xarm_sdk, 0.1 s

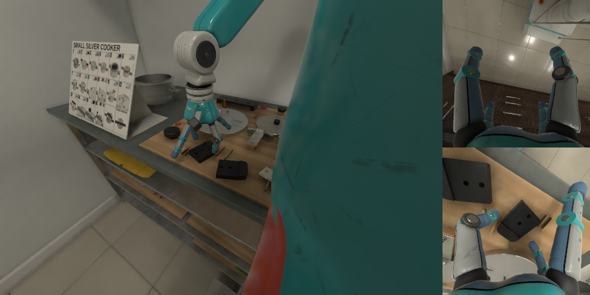R 328 -342 48, 0 0 -100, 96 -29 0, 71, tips 0 -43 123, 93 0 111, 0 42 123, -96 0 109. L 299 298 171, 0 0 -100, -50 -87 0, 126, tips 0 73 123, 73 0 123, 0 -73 123, -73 0 123. Base. Head -60 38. Camera 119 -75 293, 39 -68 -62, -87 -50 0
right.set_servo_cartesian([327.9, -341.9, 48.0, -179.8, 0.1, 73.0])
right.set_gripper_position(482)
right.move_thumb(0.0, -42.6, 122.7)
right.move_index(93.0, 0.0, 111.4)
right.move_middle(0.0, 42.3, 122.8)
right.move_ring(-96.1, 0.0, 108.5)
left.set_servo_cartesian([299.3, 297.7, 171.5, -179.9, 0.1, -29.9])
left.set_gripper_position(850)
left.move_thumb(0.0, 72.7, 123.1)
left.move_index(72.8, 0.0, 123.1)
left.move_middle(0.0, -72.8, 123.1)
left.move_ring(-72.8, 0.0, 123.1)
base.move(0.0, 0.0, 0.0)
head.move(-59.9, 38.0)

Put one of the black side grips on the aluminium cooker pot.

right.set_servo_cartesian([328.3, -341.4, 46.8, -179.8, 0.1, 73.0])
right.set_gripper_position(486)
right.move_thumb(0.0, -42.9, 122.8)
right.move_index(95.4, 0.0, 109.1)
right.move_middle(0.0, 42.7, 122.9)
right.move_ring(-96.1, 0.0, 109.2)
left.set_servo_cartesian([299.3, 297.6, 171.4, -179.9, 0.1, -30.0])
base.move(0.1, 0.0, 0.0)
head.move(-59.8, 38.0)
